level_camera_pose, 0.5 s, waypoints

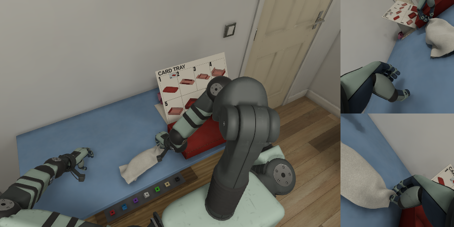R -43 860 642, -9 98 17, -53 -19 83, 1, tips 13 35 103, 19 48 105, 3 49 105, -11 43 102. L -348 824 530, 4 98 19, -24 19 -95, 43, tips 13 -14 104, 18 -69 105, 3 -69 105, -11 -69 102. Base. Camera 911, 0 71 71, 100 0 0
R489715410491598517447481583001t500500500i500500500m500500500r500500500 L413706382504598519476519405043t500500500i500500500m500500500r500500500 B500500500

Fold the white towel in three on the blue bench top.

R493719408490598516447481583000t502520490i498487494m500493497 L419705380502599514486514402039t500497500i500504500m500503500r500503500
